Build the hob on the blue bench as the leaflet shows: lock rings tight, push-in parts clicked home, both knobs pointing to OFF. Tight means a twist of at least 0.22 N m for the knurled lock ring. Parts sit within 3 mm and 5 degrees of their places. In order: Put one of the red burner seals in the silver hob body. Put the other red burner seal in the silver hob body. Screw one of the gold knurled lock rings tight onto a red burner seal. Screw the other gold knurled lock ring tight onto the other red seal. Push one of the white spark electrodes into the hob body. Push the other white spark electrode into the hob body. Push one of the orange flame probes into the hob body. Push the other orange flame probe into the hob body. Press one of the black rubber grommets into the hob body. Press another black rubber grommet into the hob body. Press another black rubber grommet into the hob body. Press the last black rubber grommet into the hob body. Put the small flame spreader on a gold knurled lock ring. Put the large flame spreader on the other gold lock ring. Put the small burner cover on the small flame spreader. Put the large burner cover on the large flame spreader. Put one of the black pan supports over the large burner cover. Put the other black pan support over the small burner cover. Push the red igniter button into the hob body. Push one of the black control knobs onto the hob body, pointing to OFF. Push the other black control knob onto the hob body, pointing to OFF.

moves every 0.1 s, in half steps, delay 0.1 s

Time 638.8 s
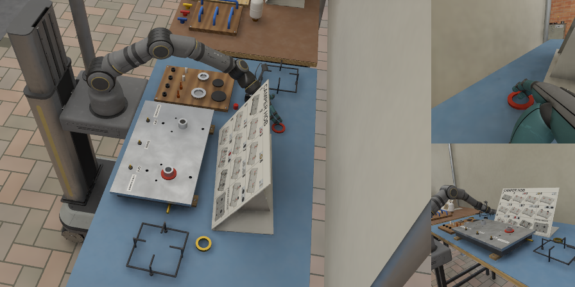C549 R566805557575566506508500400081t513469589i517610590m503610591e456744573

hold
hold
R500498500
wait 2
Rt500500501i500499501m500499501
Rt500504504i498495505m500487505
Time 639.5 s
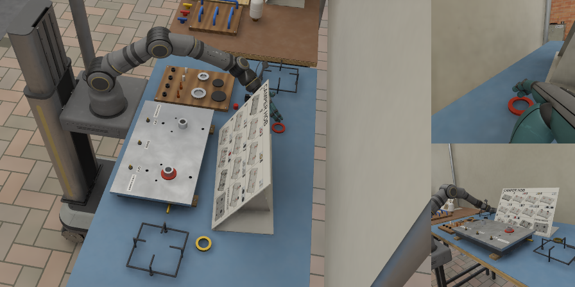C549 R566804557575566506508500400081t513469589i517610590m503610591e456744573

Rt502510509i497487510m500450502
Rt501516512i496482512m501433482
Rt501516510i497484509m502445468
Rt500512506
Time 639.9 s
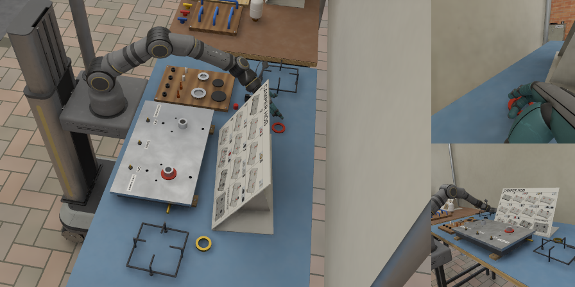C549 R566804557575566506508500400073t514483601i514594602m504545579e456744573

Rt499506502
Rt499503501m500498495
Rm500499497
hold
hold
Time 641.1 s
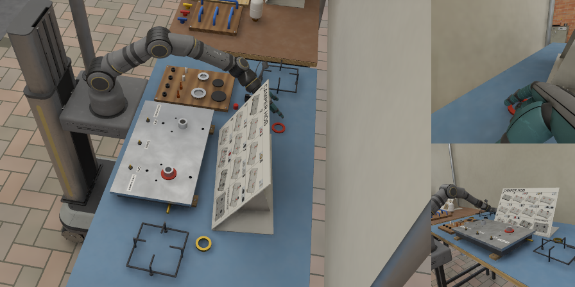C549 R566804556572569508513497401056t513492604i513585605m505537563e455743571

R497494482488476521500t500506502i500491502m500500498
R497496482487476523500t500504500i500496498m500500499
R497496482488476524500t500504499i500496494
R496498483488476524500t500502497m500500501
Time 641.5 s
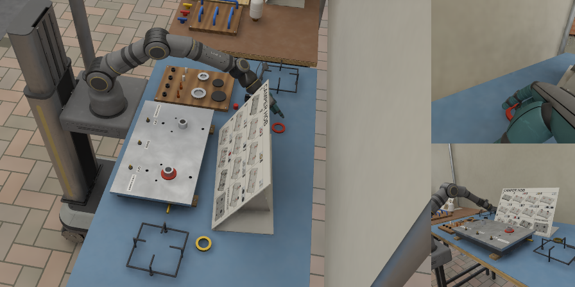C549 R565804553560579512528492404047t513497605i513577605m505537562e454742567

R497496482488476521500t500504495i500498494
R496498483487476523500t500504494i500497494
R496498483487476523500t500506492i500496494
R496500483488476524500i500496494
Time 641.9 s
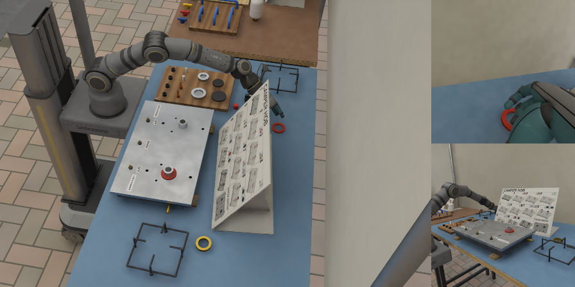C549 R563804550544589513546490412039t513503598i513572595m505537562e454742562

R498498483488476521500t500504494i500496496
R497498482488476521500t500504495i500495498
R498498483488476521500t500506496i500495499
R497498485488476524500t500506498i500495500
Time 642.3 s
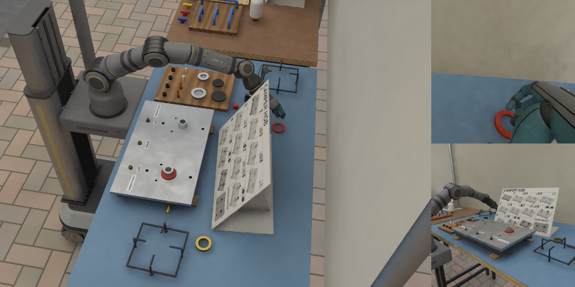C549 R563804548532594512558491419031t513508592i513568592m505537562e455744558

R497498485488476524500t500507499i500495500
R497498485487476523500i500495500
R497498485488476521500t501507500i501495500
R497498485488476521500t500502500i500495500
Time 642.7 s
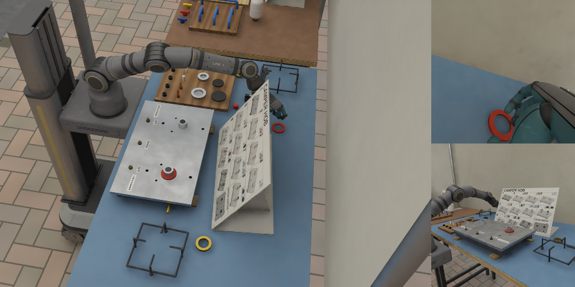C549 R562804545516598507571494430021t513515591i514561592m505537562e457748556

R496500483488476521500t501504500i501495500
R495508481489480520500i500499500
R495520481493486515500t500501499i501497499m500500499
R497528482495492509500i500498500m500499500
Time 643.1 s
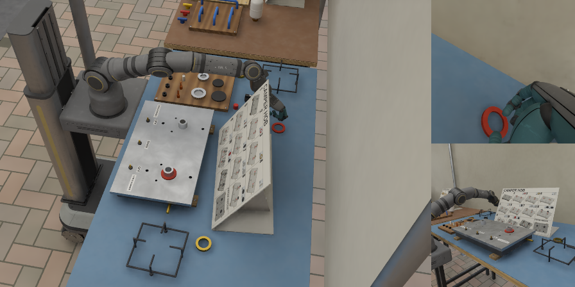C549 R561805541502600502580499440014t514520591i514557592m505537562e459753555

R497526485497496503500t500503500m500500501
R497518487t500501500i500499500m500500501
Rt500504500i500497499m500500498
Rt500502500i500500501m500501500
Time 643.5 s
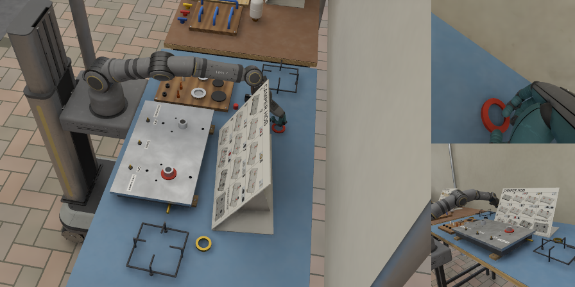C549 R560809539500600500582500443012t514521590i515555591m505536563e459754554

Ri500498500m500500499
Ri500501500m500500501
R500500500
R500504503
R502510507
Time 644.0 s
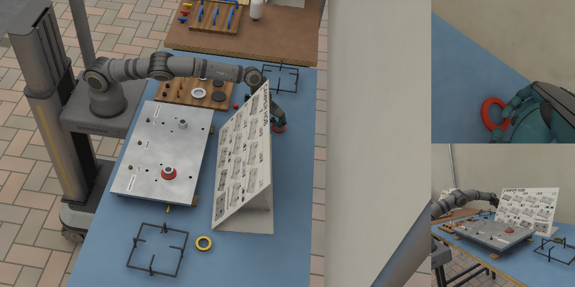C549 R560809539500600500582500443010t514523590i515555591m505536562e459754554

R501512508
R501514506
R500514503
R500516500
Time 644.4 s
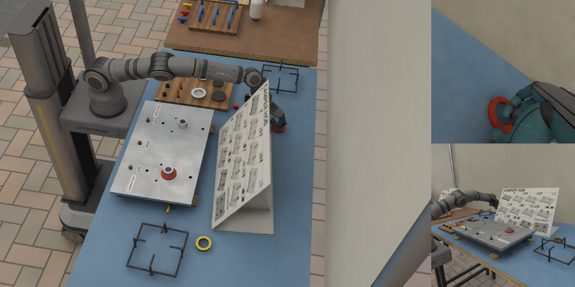C549 R560812540500600500582500443010t514523590i515555591m505536562e460755554

R500512500
R498508499
hold
hold
Ri500501501
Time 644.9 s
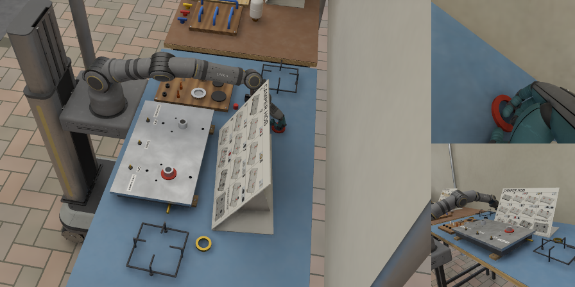C549 R560813540500600500582500443009t514523590i515555591m505536562e460755554

hold
R500502500
Ri499501502
Rt501500501
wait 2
Rt500503500i500498501
Rt500505499i501495500
hold
Rt500503500i501495500
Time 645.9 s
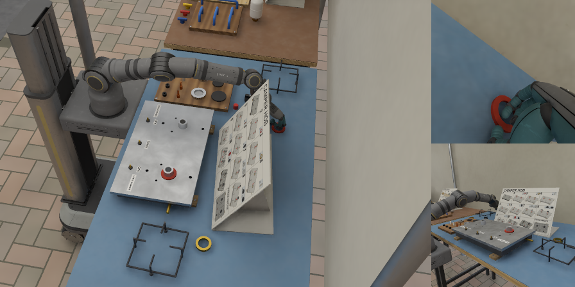C549 R561813540500600500582500443004t515527590i515551591m505536562e460755554

Ri500495500
Rt500501500
Rt500502500i500496500
Rt500499500i500499500
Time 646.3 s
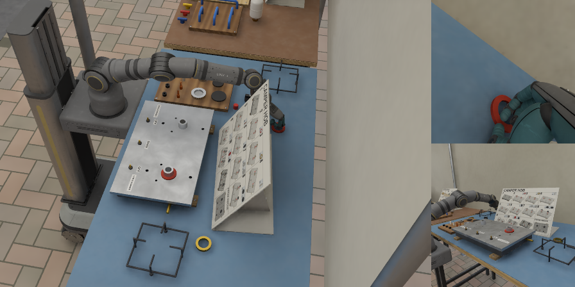C549 R560813540500600500582500443000t515529591i516547591m505536562e460755554

Rt500502499i500498499m500500498
Rt500502498m500500497
Rt500504499i500496499
Rt500503499m500500497
hold
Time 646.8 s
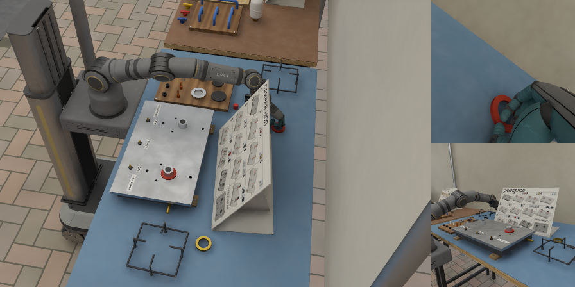C549 R561813540500600500582500443000t515529590i516546591m505536559e460755554

R497504500i501496499m500500497
hold
Rm500500497
R500502500
